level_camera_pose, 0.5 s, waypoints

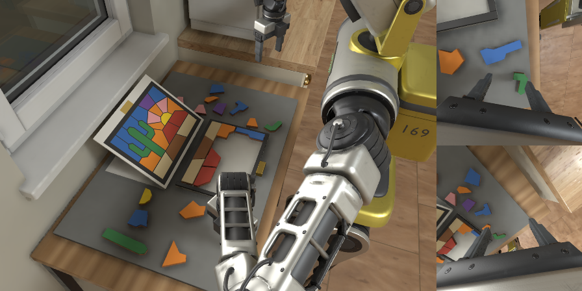R 165 638 966, 0 100 0, 76 0 65, 81. L 34 778 394, 0 100 0, 73 0 -68, 71. Base. Camera 839, 0 75 66, 100 0 0
R541660492500600500576500565081 L508695349500600500573500432071 B500500500

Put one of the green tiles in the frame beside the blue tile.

L512698339500600500581500441063 B499500500
